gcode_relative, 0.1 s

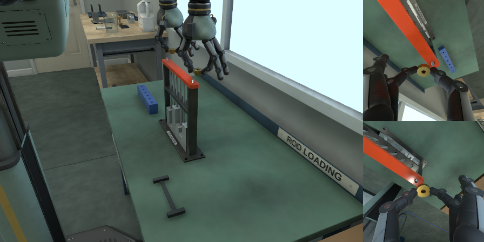R 451 -59 324, -1 0 -100, 70 -72 0, 22, tips 0 -21 144, 23 79 145, 0 19 145, -23 78 145. L 449 186 323, 11 15 -98, -81 58 0, 23, tips 0 22 144, 23 -78 145, 0 -19 146, -23 -87 141. Base. Camera 173 -743 570, 27 82 -49, 95 -32 -1

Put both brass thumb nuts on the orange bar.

T1 G91 G1 X-0.1 Y0.6 Z0.1 A0.0 B0.0 C0.0 S7.4
T2 G91 G1 X-0.1 Y0.6 Z-0.1 A0.0 B0.0 C0.0 S8.0
M100 (base) -2.1 0.7 0.5
